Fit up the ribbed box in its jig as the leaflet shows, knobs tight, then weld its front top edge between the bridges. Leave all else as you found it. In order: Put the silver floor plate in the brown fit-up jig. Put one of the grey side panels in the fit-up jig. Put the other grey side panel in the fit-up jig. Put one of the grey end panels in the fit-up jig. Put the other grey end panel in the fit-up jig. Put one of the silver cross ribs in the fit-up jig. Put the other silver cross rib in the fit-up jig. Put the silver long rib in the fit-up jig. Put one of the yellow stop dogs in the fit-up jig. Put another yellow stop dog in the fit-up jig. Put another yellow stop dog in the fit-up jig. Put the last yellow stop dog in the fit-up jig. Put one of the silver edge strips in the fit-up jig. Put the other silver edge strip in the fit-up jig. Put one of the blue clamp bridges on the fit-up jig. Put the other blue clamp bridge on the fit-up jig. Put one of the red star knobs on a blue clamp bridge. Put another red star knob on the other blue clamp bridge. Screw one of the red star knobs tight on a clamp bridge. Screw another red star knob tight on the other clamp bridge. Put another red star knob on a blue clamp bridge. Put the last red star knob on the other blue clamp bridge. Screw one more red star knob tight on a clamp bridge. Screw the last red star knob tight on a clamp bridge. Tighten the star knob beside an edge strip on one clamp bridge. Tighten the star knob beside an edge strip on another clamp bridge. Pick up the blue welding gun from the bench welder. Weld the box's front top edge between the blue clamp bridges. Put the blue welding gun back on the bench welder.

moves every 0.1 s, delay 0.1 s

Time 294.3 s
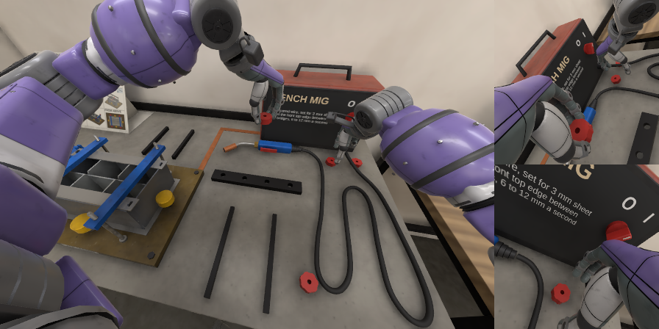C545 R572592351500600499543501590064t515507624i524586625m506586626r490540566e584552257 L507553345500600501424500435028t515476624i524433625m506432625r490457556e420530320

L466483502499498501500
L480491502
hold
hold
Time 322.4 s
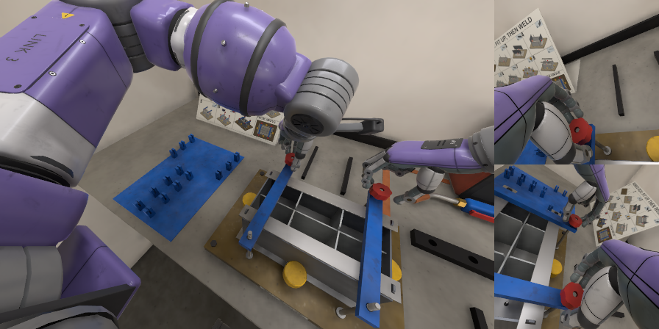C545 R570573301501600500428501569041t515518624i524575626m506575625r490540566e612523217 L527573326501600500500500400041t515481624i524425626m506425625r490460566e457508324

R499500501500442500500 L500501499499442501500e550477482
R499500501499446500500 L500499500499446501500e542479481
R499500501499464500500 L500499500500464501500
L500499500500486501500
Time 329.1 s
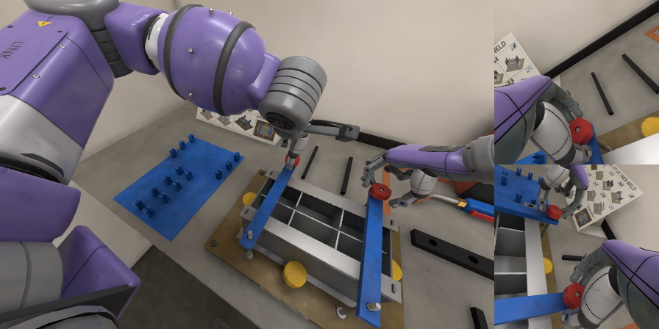C545 R569573301500600500454500589041t515519624i524575626m506575625r490540566e611513213 L527573326501600501468501405041t514481624i523425626m506425625r490460566e445511324

R501500500500453500500e499538523 L501501500500453501500e548496498
R501500501500448500500 L501501500500447500500e550486492
R501502500500443501500 L500501499499443501500e552478485
R500500501500442500500 L500500500499442501500e547477481
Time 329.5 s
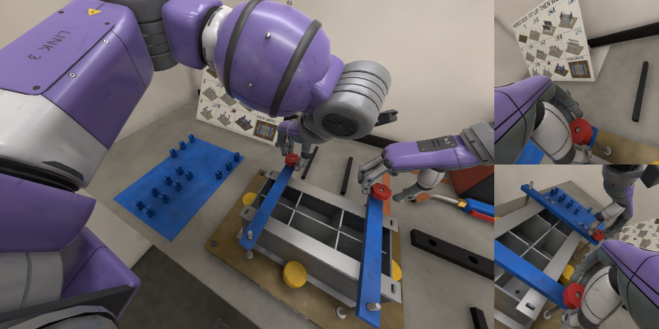C545 R569573301500600500408500539041t515519624i524575626m506575625r490540566e611527222 L527574326501600501536501407041t514481624i523425626m506425625r490460566e464508323

R499500501500451500500 L500499500500451500500e536485484
R499500501500474500500 L500499500501474500500
R499500500500491499500
hold
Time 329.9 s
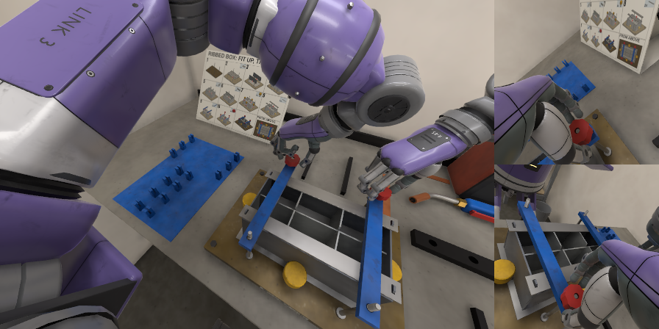C545 R569573301498600500401498485041t515519624i524575626m506575625r490540566e604529237 L527573326500600501580501439041t514481624i523425626m506425625r490460566e478501317

hold
hold
hold
R500501501
hold
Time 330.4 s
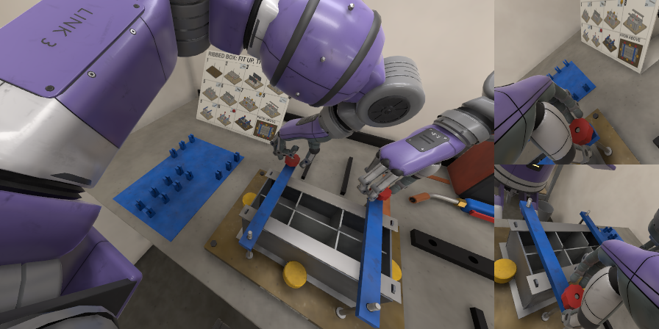C545 R569573301499600500401499484041t515519624i524575626m506575625r490540566e604529238 L527573326500600501579501439041t514481624i523425626m506425625r490460566e478501317

hold
hold
R500500500500501500500t500505500i500495500m500495500 Lt501496501i500506500m500505500
L500500500499501500500
R500500500500502500500t500505500i500494500m501495500 Lt500495500i500507500m500505500
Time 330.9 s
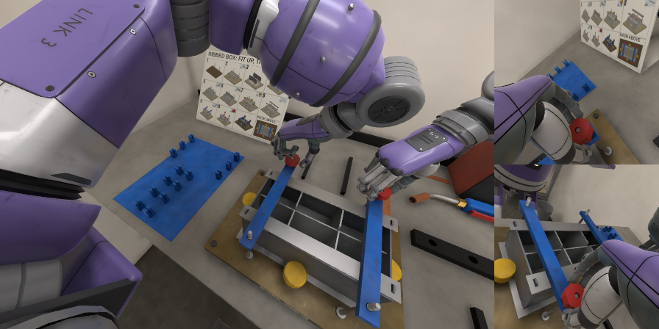C545 R569574302500600500401500485036t515521624i524573626m506573625r490540566e604529238 L527573326500600501579501439037t515479625i523428626m506427625r490460566e478501318

R500500500500505500500t500499500i500494500m501495500 L500500500500505500500t500494500i500507500m500505500
R500500500500524500500i500494500m500495500 L500500500500524500500t500494500i500502500m500505500
R500500500500545500500i500499500m500495500 L500500500500545500500t500496499i500504499m500501499e473489503
R501500500500557500500t501508499i499498499m500498499 L500500499500556500500t500490497i499506498m500504498r500500498
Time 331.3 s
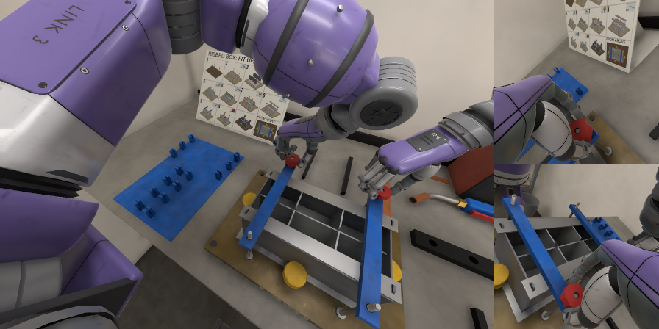C545 R569574302500600500400500507031t515521624i524567626m506568626r490540566e606529234 L527573326500600500564500423030t515476625i524432626m506431626r490460566e476501318

R502499500501558500500t501514497i499495498m500495497r500500497e515486455 L500500499500558500500t501484495i499509497m500507497r500500497
R501500501501554500500t502518496i499491498m499492496 L500500500499553500500t500483495i499510497m500508497
R501499500501549500500t501515496m499490496r500500497e505479473 L500499500499548499500i499511497m500509497r500500497e451514508
R501499500501545501500t501515497i498490498m499490497r500500497 L500499500500544499500r500500497
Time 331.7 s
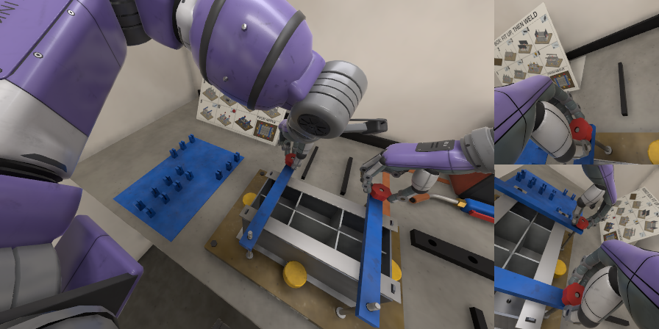C545 R569574302501600499434501575028t515525624i524567625m507569625r490540563e612525218 L527574326500600500491500400028t516474624i524432626m506431625r490460563e459499320

R501499500501544500500e499479491 L500499500500544499500
R501499500500543500500r500500497 L500499500500543500500t500483496r500500497
R501499500500545500500t500515496r500501497e495484510 L500499500499544500500
R502499500500547500500 L500499500499545500500
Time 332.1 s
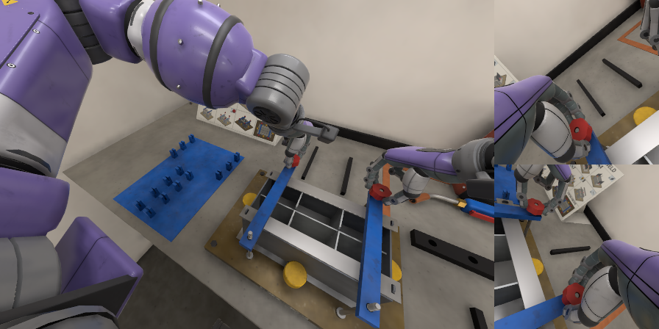C545 R569574302500600499491501600027t515525624i524567626m506569626r490541560e612517214 L527574326500600500434500425028t515475624i524432625m506431625r490460559e441505322

R502499500501546499500r500501497 L500499500499545499500r500499498
R501499499501545499500e488491532 L500500500499544499500
R501499499500541500500 L500499500499540499500
R501499499499542500500r500501499e482489536 L501499500500541499500t501483495r500499499e499526506
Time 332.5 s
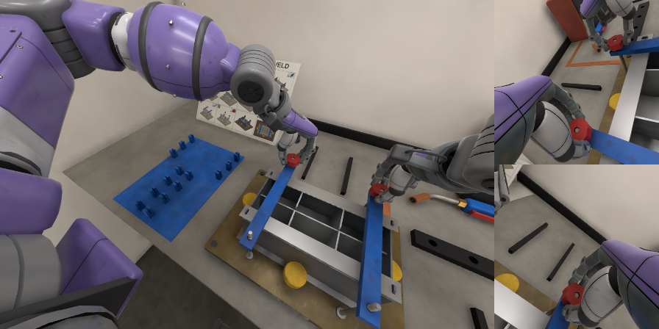C545 R569574302500600501552499586027t516525624i524567626m506569626r490542557e608513223 L527574326500600499403499478028t515475624i524433625m506431625r490459557e431510321

R501499499499544500500 L501499500500543500500e505539510
R501499499499547499500 L500499500500547500500
R501499498499550500500e473493538 L500499500500551500500
R500499498499554500500e465481537 L500499500500555500500
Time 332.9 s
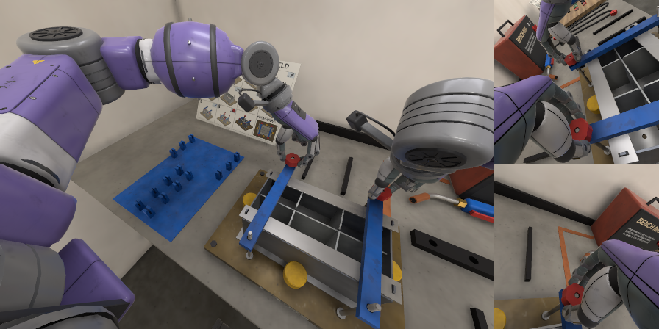C545 R569574302500600500592500538027t516525624i524566626m506568626r490543556e600510239 L527574326499600500408500539028t516475624i524433625m506432625r490458556e433522324

R500499498499557499500e460473533 L501499500500557500500
R499499498499557499500t498516496i499491497m500492497r500501500e461477528 L501499500500557500500
R499498498500541500500e473486518 L501499499500541500500
R499498499500518500500 L501499499500519500500
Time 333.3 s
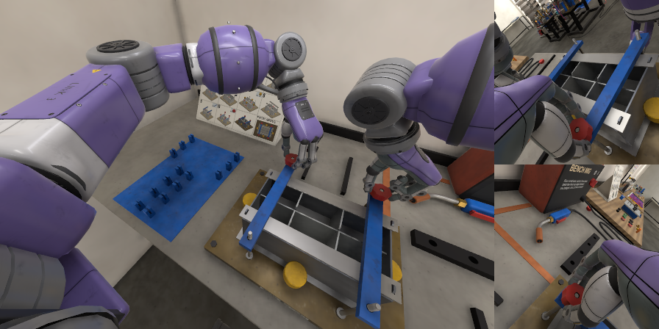C545 R569574302501600500593499462027t515525624i524566626m507568626r490543556e586503252 L527574326500600500462501592028t516475624i524433626m506432625r490458556e450526327

L500498499
hold
R500500499500500500500
L500499499500500501500
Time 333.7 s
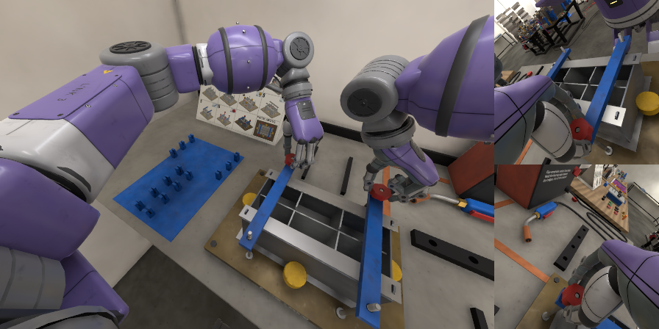C545 R569574302501600500589499455027t514525624i524566625m507568626r490544556e583501254 L527574327501600499469501595028t517475624i524433626m506432625r490458556e455527327

hold
hold
R500500499500500500500
hold
Rt501516496 Lt498483495r499499499
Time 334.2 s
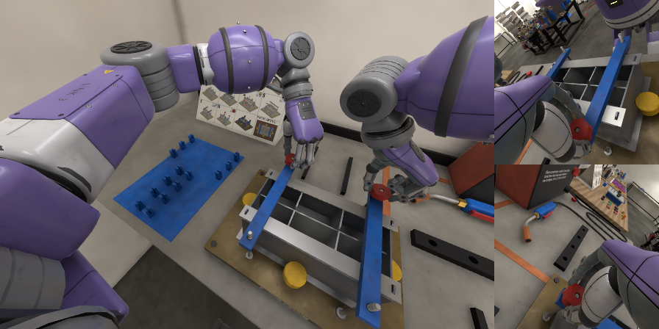C545 R569574302501600500589499455027t514524624i524565625m507568626r490544556e583501254 L527574327500600499469501595028t516475624i524433625m506432625r490458556e455527327

hold
hold
R499499499500498501500t501509498i499496499m500495499 L501499500500499500500t500490498i499505499m500504499
R499498498499494502500t500501500i500499500m500499500 L501499500500495500500t501499500i500501500m500501500r501501501
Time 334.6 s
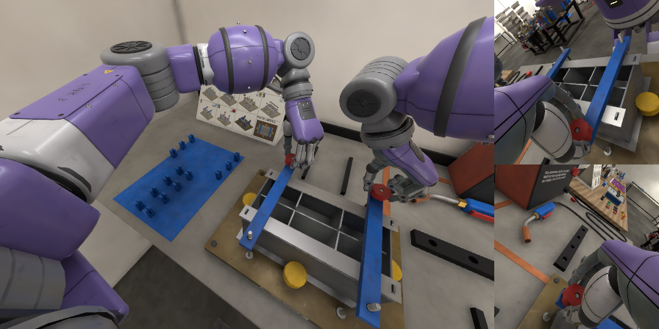C545 R570574302502600501589499455027t514524624i524565625m507568626r490544556e583501254 L527574326500600499469501595028t515475624i524433625m506432625r489457555e455527327

R498498498499475502500t500499500i500501500m500501500 L500499500501476500500t501501500i500499500m500499500
R498499498500455501500t499499500i500501500m500502500 L500499500501455500500t500501500i500498500m500498500e457495497
R497499498500444501500t498498500i500502500m500503500 L499499499501445500500t500501500i500498500m500498500
R498500499500442501500t499498500i500502500m500503500e527492464 L499499499501443499500t500502500i500498500m500497500
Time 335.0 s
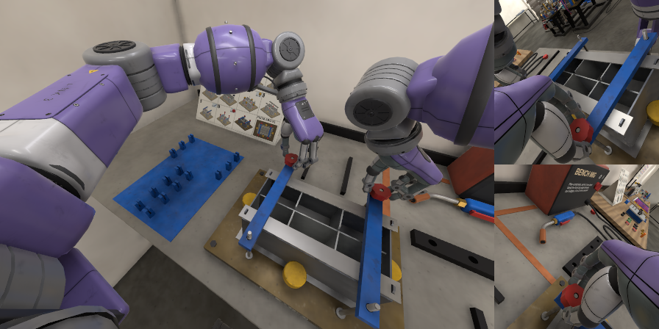C545 R569574302500600500599500485032t515522625i524568626m507570626r490544556e586500250 L527574327499600500441499580032t516477624i525431626m506430625r490458556e446526327

R499500500500446501500t500496499i500506499m500505499r500498503 L500500499500447499500t500505500i499494500m500496500r500501503
R498500499500452500500t501497500i499506499r500499505 L499500499500452499500t500504500i499495500m500496500r500501505e475478490
R499500499501454501500r500499505e531517461 L499500499500455499500t499502500r500502506
R500500499501457501500i500501500r500499506 L500499499501457499500r500501506
